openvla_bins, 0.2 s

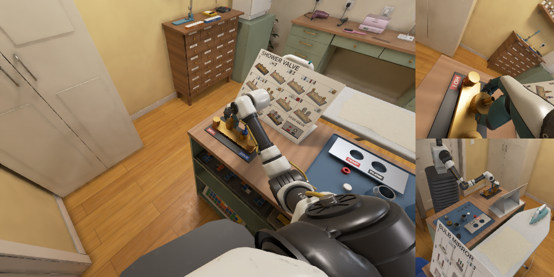R 113 -78 810, -1 64 77, -46 -69 57, 43, tips 14 18 124, 24 77 125, 6 75 125, -10 40 58, -22 40 53. Base. Head -25 50. Camera 643, 0 -63 -77

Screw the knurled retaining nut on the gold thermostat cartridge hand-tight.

128 128 128 128 181 191 75 128 128 128 128 128 128 128 128 128 128 129 127 128 128 128 128 128 128 128 128
